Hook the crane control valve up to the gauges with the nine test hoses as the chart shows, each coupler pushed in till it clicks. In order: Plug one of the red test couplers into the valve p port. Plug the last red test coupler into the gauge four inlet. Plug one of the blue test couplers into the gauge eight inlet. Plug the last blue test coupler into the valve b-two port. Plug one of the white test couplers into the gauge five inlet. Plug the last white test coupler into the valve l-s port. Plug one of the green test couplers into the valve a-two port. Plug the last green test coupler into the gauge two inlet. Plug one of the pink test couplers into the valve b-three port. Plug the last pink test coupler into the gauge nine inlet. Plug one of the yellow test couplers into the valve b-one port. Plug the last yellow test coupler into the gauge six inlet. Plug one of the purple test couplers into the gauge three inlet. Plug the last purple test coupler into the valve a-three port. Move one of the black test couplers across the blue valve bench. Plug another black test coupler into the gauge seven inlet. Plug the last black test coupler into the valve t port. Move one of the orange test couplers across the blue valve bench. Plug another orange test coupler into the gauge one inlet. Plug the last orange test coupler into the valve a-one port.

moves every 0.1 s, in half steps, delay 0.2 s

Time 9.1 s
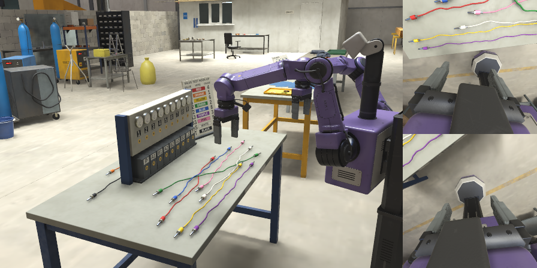C518 R610611653503600504568495573094e688564689 L524620594500600500567500574094e602548564

hold
R500496500 L500496500
R500488500e500488500 L500488500e500488500
R500476500e500476500 L500476500e500476500
R500462500e500462500 L500462500e500460500
R503452499e500454500 L502452501e500454500
R500440500e501448498 L500440500e501450498
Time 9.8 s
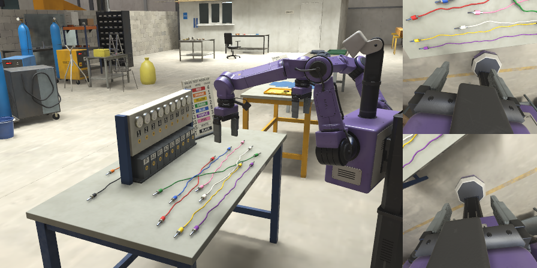C518 R610609653503600504568495573094e688563688 L524618594500600500567500574094e602546564

R500440500e501448496 L500440500e503450499
R500444500e501450498 L500444500e501452498
R500454500e500452500 L500454500e500452500
R500454500e500452500 L500454500e500452500
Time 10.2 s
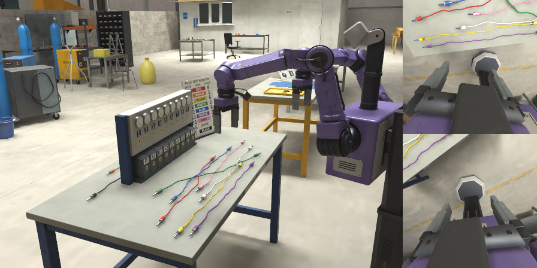C518 R610599653503600504568495573094e688554688 L524608594500600500567500574094e602537563

R500452500e500452500 L500452500e500452500
R500452500e500452500 L500452500e500452500
R500452500e500452500 L500450500e500452500
R500454500e500452500 L501454498e500452500
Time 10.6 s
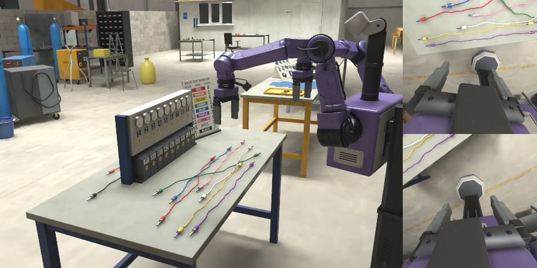C518 R610591653503600504568495573094e688545688 L524599594500600500567500574094e602528563

R500454500e500452500 L500454500e500452500
R500452500e500452500 L500454500e500452500
R500452500e499452502 L500452500e500452500
R500452500e500452500 L500452500e500450500
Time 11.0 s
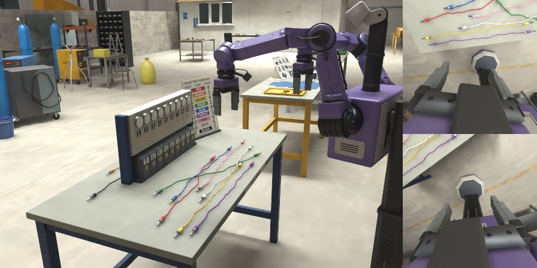C518 R610582653503600504568495573094e688536688 L524591594500600500567500574094e602520563

R500450500e500450500 L500450500e500450500
R502450501e500450500 L502450501e500450500
R502450501e500450500 L502450501e502450501
R500458500e499454502 L500458500e499450502
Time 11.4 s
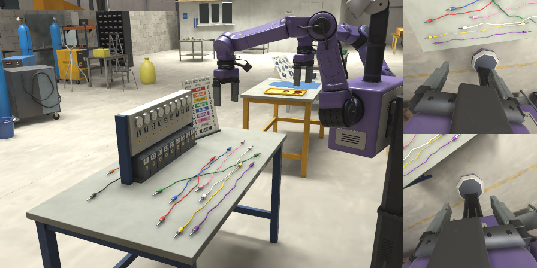C518 R610573653503600504568495573094e688527688 L524582594500600500567500574094e602511563

R500470500e499460504 L500468500e499456502
R500484500 Le499472502
L500494500
hold
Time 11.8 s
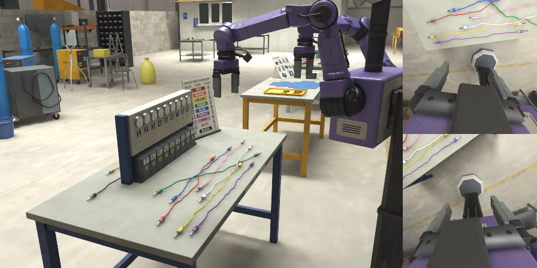C518 R610565653503600504568495573094e688519688 L524574594500600500567500574094e602502564

hold
hold
hold
R499502504
R497514522501500503500e505516516
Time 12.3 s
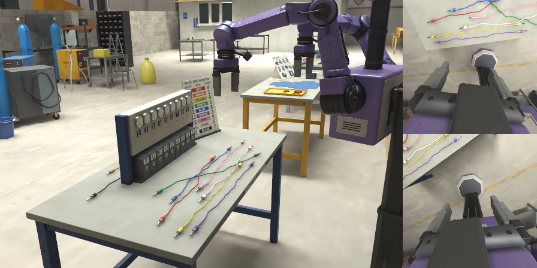C518 R610565653503600504568495573094e688517689 L524573594500600500567500574094e602500564

R492536552502500507500e511538539
R489564587504498514500e522564562
R490592616507498517500e534588576
R498618636508500520500e550610581
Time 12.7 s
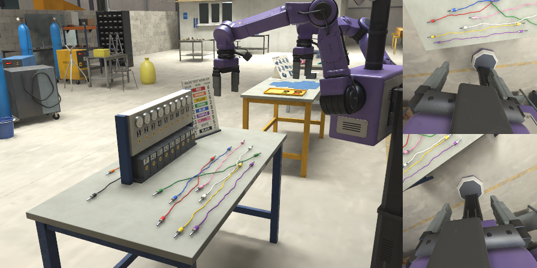C518 R609568658501600505568496573094e688520691 L524573593500600500567500574094e602501564

R509638642512502521500e564626575
R524650636517502520500e581632562
R540650622519502519500e592626540
R553640603520502515500e598612521
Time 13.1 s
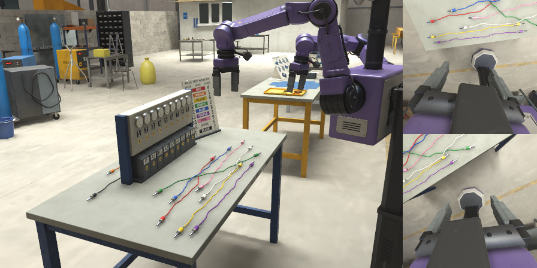C518 R609590682489599510568501573094e696538705 L524573594500600500567500574094e602501564

R560620582519502512500e591594504
R556596560518502508500e577572495
R546568540515502505500e564546491
R529540522511500504500e540530492
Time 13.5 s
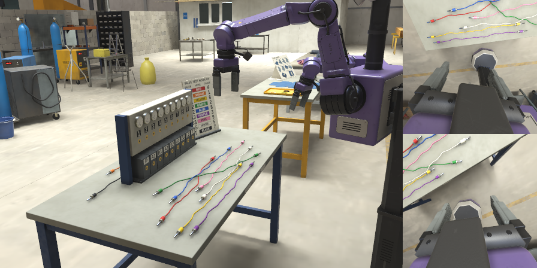C518 R618614700480596521569499573094e713560711 L524573594500600500567500574094e602501564

R514518509506500502500e516516495
Re507504498
hold
hold
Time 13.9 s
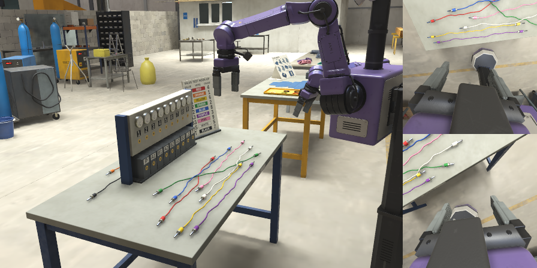C518 R623621704478594527569496572094e721567709 L524573594500600500567500574094e602501564

hold
hold
L501504504502502501500
L501516517504504499500
L502532534509510497500
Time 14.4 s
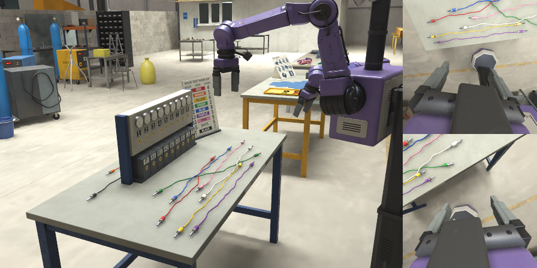C518 R623621704478594527569496572094e722566709 L524573594500600500567500574094e602501564

L502550551514514494500
L505566571521520494500
L512580588527522494500
L521590604532524493500
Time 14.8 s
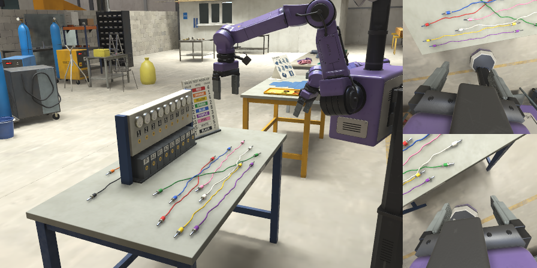C518 R623621704478594527569496572094e721566709 L525578599501600505571496570094e599502564

L532596617538526493500
L541598627544526495500
L552594632547524496500
L560588633549518497500
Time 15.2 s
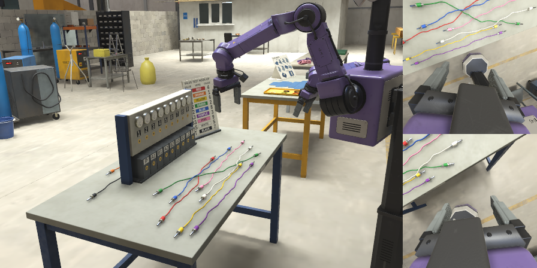C518 R623621704478594527569496572094e721566709 L528593617508597522580481557094e590505564

L565578632551514499500
L566566626551506504500
L566552616548500507500
L558536601546492508500
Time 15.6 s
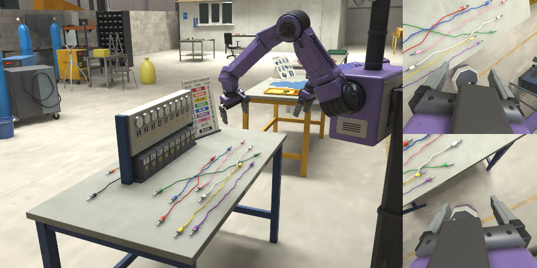C518 R623621704478594527569496572094e721566709 L537607638514589544585466540094e576512563

L547524582539486510500
L534514564532480512500
L520508542522474516500e432580457
L507504519512470514500e438584451
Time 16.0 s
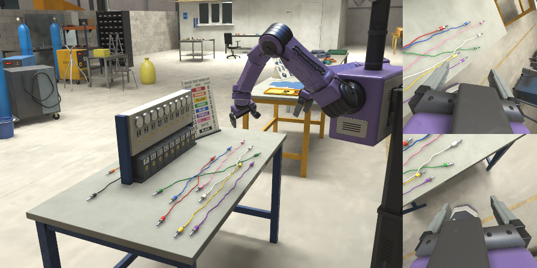C518 R623621704478594527569496572094e721566709 L550617660509571570587460530094e562523558

L496504494501468515500e446586445
L486504472492470512500e458588440
L481504454484470512500e468582442
L478508436477472507500e477576440
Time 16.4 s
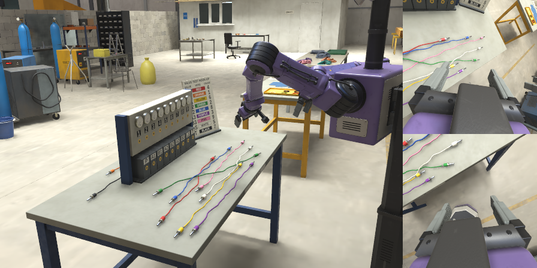C518 R623621704478594527569496572094e721566709 L552618665491565576584464541094e551537551

L479510422471474505500e485568441
L480512412468478502500e492560439
L484514407465482499500e498552447
L489512404465486497500e503548446
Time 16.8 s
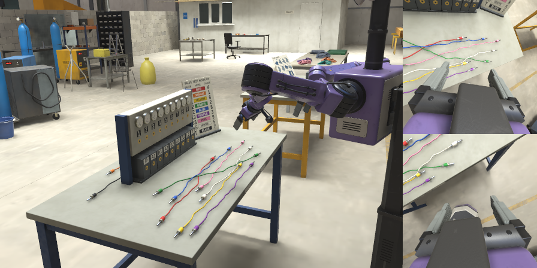C518 R623621704478594527569496572094e721566709 L547619655474572564577475559094e546552540

L495510406466490495500e506542449
L500508410466492493500e508536456
L504508417469494492500e508526461
L504506428473494493500e508520469
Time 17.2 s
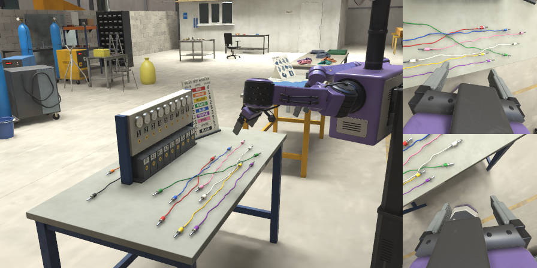C518 R623621704478594527569496572094e721566709 L545622638470584545571488570094e546561529

L506504441479496493500e508514475
L506502454483498494500e506512481
L504500468489498496500
L502500482492498498500
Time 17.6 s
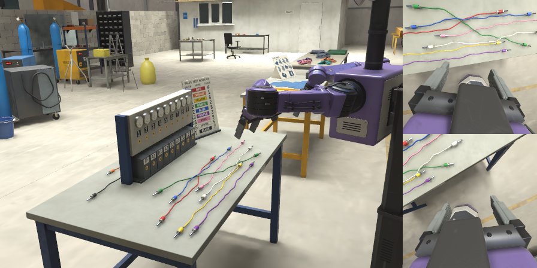C518 R623621704478594527569496572094e721566709 L545623624473592529568497573094e548565523

hold
hold
hold
B502500501
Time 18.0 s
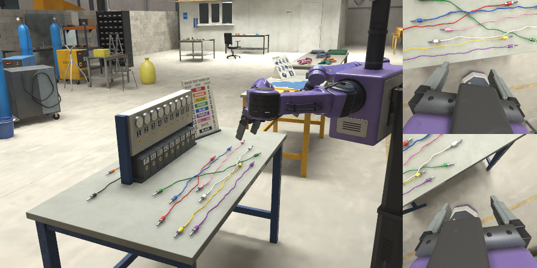C518 R623621704478594527569496572094e721566709 L546624619474594523567500574094e549566521

B509500504
B520500509
B532500514
B543501519
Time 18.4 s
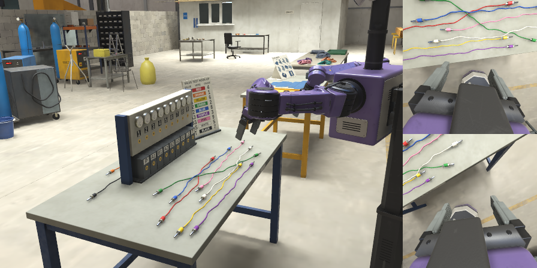C518 R623621705478594527569496572094e720566710 L545623619474594523567500574094e548566522

R492504506 B552501524
R493502502 B560502527
B565502528
L499500497 B569502530
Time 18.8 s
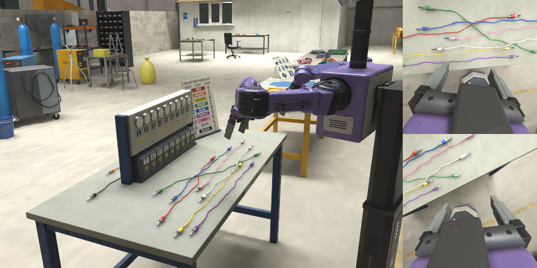C518 R604621713477594526565496576094e701566723 L531623624473594522563500578094e539566526

B570502530
B569502530
B565502528
B559501525
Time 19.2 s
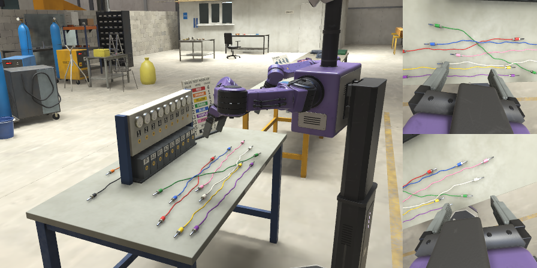C518 R571621725475594523558496581094e667566743 L507623630471594519556500583094e523566533

B551501522
L505498497 B541501519
R507498498 L506498500 B530501515
B519500507
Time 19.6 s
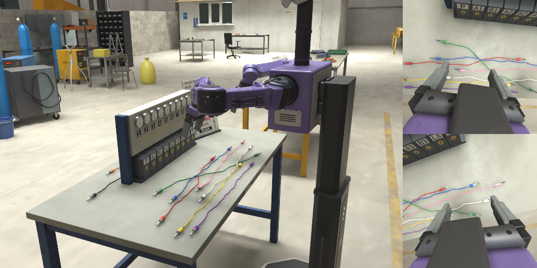C518 R544621733473594522553496585094e637566759 L486624634470594517550500586094e508566538

R507496498
hold
hold
hold
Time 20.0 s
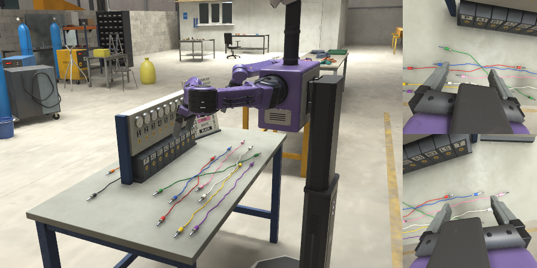C518 R531622736473594521550495587094e625566764 L476624635470594516547500588094e503566540

hold
hold
hold
hold
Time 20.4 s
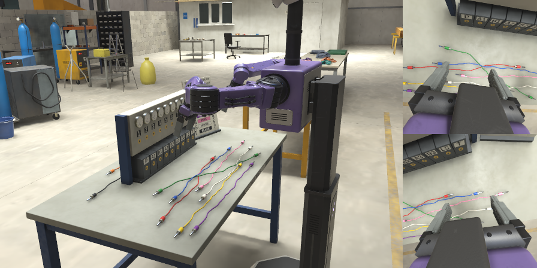C518 R532621735472594521550496587094e626566763 L477624634469594516547500588094e503566540

R499504491500508500460 L500504485500490500460
R491512482501518503460 L496512467501480503460
R480524470501530503460 L489524442501464503469
R473530460503540503481 L485532422503452505500
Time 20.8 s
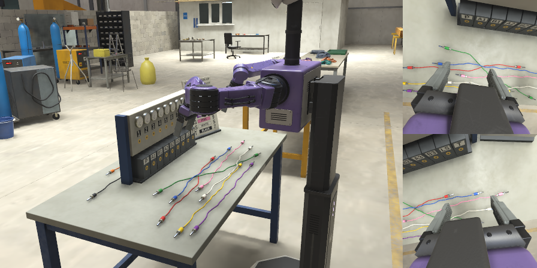C518 R532621735472594521550496586094e625566763 L477624634469594516547500588089e503566539

R468534450505550504500 L484538407501442504500
R467538447504554506500 L484538398500438506500
R467540447504556506500 L485540396500436506500
R467540447504554506500e390518469 L484538398500436506500
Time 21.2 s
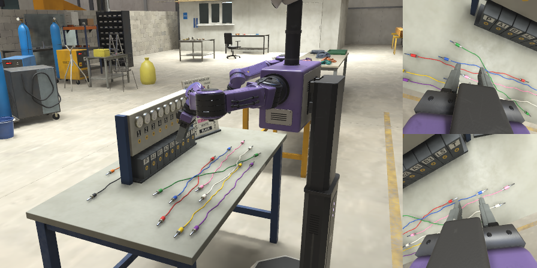C518 R527626729477593529569495572042e612565763 L474629621464593508520500598043e509569532

R467538447505554504500 L484538398498436506500
R467540447505554504500 L483540398496436505500
R466540449506556502500 L481540397496436505500
R466544449506556502500 L480544399496436505500
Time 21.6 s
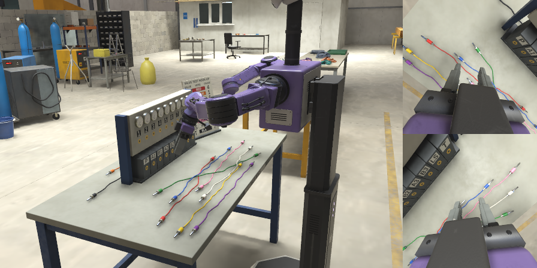C518 R522633720486591538590496543042e591568758 L470636602460592492480500598043e518572525

R466550449506554502500 L481550402496436505500
R467560452506554502500 L483558404496436507500
R469570454506554500500 L481570408494436506500
R469580459506554500500e441566422 L482582412494436504500
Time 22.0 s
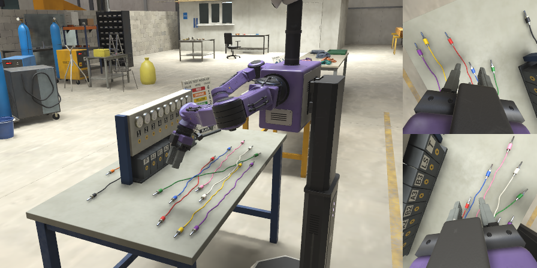C518 R516641712500590544599496509042e573572747 L466644582464590475443500582043e523573521

R472590462506550500500e454574422 L481592420494440504500
R477594467506546500500e466576424 L485592428494444504500
R483578476504536499500 L490576446495456503500
R488558484502526501500 L493554462497470501500
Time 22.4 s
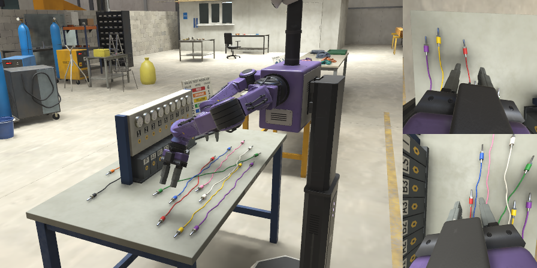C518 R511655704516588545597495475042e562583732 L463658565475588460415500553043e520574523

R494530492501514503500 L497528482497484501500
L500510494
hold
hold
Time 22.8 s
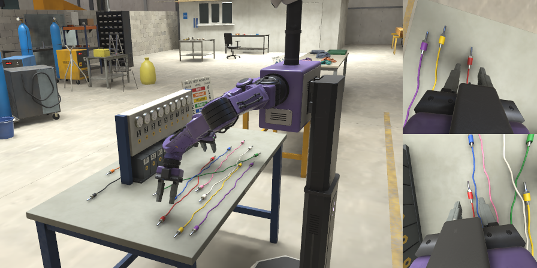C518 R509667700525586544590496456042e558592723 L461670556484587453406500533043e515575527

hold
hold
R501512511505498497492 L496512492495500503491
R503526522513498494500 L491524482488500505500
R506542533520496490500 L488542471479500508500e472516527
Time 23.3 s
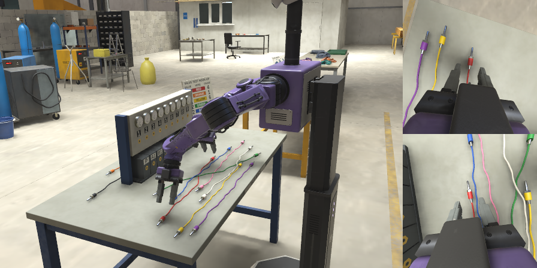C518 R509667700525586544590497456042e558592723 L462670556484586452405500533043e514575527

R505550537525494489500 L486550466476498509500e465524537
R505548531520496492500 L488550471481498507500e471522533
R503540518512498495500 L493540483488500505500e479518525
R504524508 L500522494
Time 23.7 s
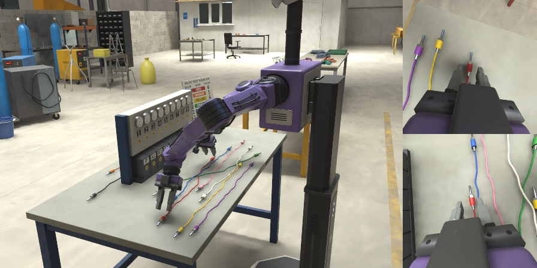C518 R510673705528580553590496458034e557595718 L460676551481580443405500532034e510577532

R501510503
L500500500
R500500500500500500486
hold
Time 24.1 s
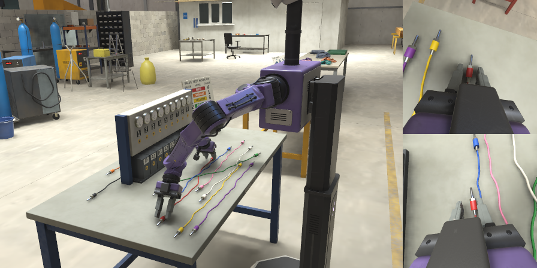C518 R510679707529576557591496458034e557598714 L459681549479576439405500532034e507580535

R503500499
hold
R502500501
hold
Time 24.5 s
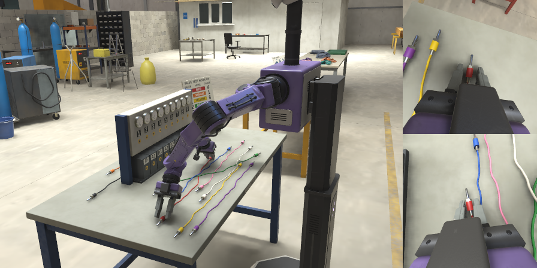C518 R510679707530576557591496458020e557598714 L459681549479576439405500532034e507580535

hold
R503504499 L500504500
R503508499 L500508500
R502508501 L502508501
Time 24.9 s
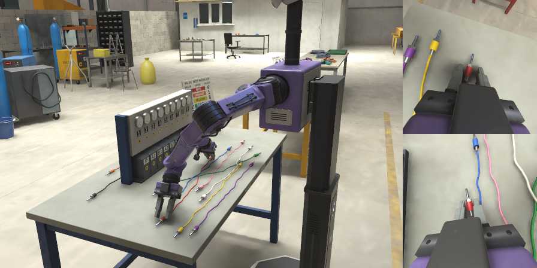C518 R510679707530576557591496458020e557598714 L459681549479576439405500532034e507580535

hold
hold
L500500500
R500500500500500500480 L500500500500500500467
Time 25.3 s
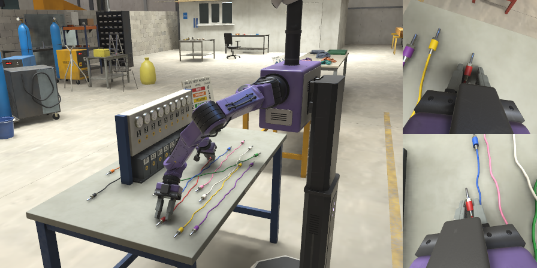C518 R510680707530576557591496458020e557599714 L459682549479576439405500532034e507580536

hold
hold
hold
hold
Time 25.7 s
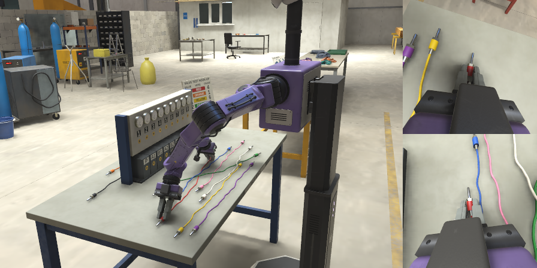C518 R510680707529576557591496458015e557599714 L459683549479577439405500532016e507580536

hold
R499480496500494500500 L501478504500504500500
R496456492500488500500 L501454511500512500500
R487422489500476500500 L497420528500524500500
R479400487500468500500 L491400548500536500500
R469392484500460500500 L482394570500544500500
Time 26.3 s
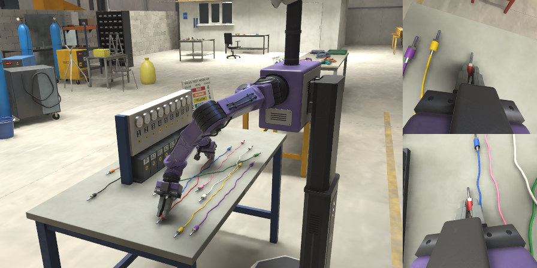C518 R510677706527576558592497461015e557596715 L459679550477577440406500535014e508579534

R462398481500456500500 L474398582498548499500
R456404481500454500500e494436513 L469402589498550499500
R453408483500454500500 L467404590497552501500
R455412483500454500500 L470410593499552502500
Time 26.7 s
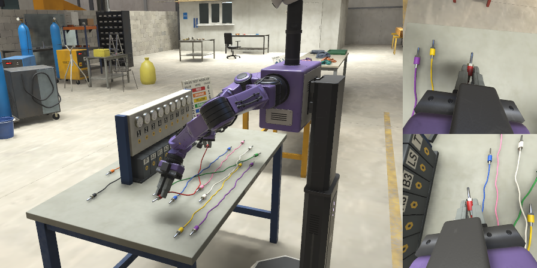C518 R506661704515577562598497480015e555583720 L457664559465577446416500554014e513575528

R456418480500452500500 L475416597500552500500
R455426477500452500500 L481426599500552500500
R454438475500452500500 L485436600500552500500
R452452474500454500500 L488450603500552500500
